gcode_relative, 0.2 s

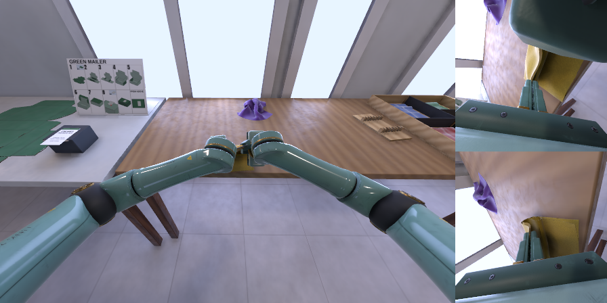R 666 -80 61, 75 11 -65, -66 -2 -76, 2. L 641 29 62, 76 4 -65, -65 -10 -76, 2. Base. Head 0 42. Camera 219 0 450, 74 0 -67, 0 -100 0

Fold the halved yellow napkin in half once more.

T1 G91 G1 X-11.3 Y-1.7 Z-7.3 A0.6 B-4.1 C-0.5 S0.2
T2 G91 G1 X-11.5 Y-1.1 Z-6.1 A0.3 B-4.1 C-0.2 S0.0
